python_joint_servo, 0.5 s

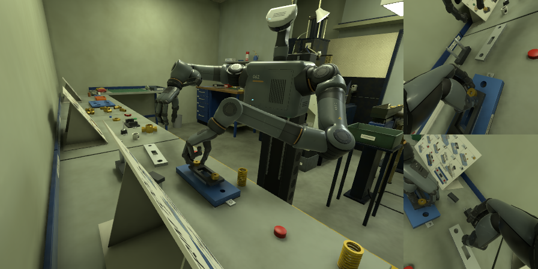R joints 59 81 -58 128 61 -61 53, 564 -178 1037, 1 1 -100, 96 27 1, 32, tips 17 22 124, 26 71 125, 6 71 124, -13 40 67. L joints 37 31 -43 109 41 -73 16, 565 3 922, -1 0 -100, -71 71 1, 20, tips 18 -32 123, 25 -69 125, 6 -68 124, -14 -43 56. Torso joints 660. Base. Camera 998 480 1232, -65 -69 -31, -73 68 2
right.servo_j([1.024, 1.421, -1.010, 2.239, 1.068, -1.056, 0.933])
right.gripper.move(0.032)
right.move_thumb(0.017, 0.022, 0.124)
right.move_index(0.026, 0.071, 0.125)
right.move_middle(0.006, 0.071, 0.124)
right.move_ring(-0.013, 0.040, 0.067)
left.servo_j([0.651, 0.545, -0.746, 1.900, 0.717, -1.275, 0.284])
left.gripper.move(0.020)
left.move_thumb(0.018, -0.032, 0.123)
left.move_index(0.025, -0.069, 0.125)
left.move_middle(0.006, -0.068, 0.124)
left.move_ring(-0.014, -0.043, 0.056)
torso.move(0.660)
base.move(0.000, 0.000, 0.000)

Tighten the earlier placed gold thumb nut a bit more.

right.move_index(0.025, 0.071, 0.125)
left.servo_j([0.652, 0.546, -0.746, 1.899, 0.717, -1.277, 0.285])
left.gripper.move(0.037)
left.move_thumb(0.017, -0.021, 0.123)
left.move_index(0.027, -0.076, 0.124)
left.move_middle(0.006, -0.075, 0.124)
left.move_ring(-0.014, -0.039, 0.062)
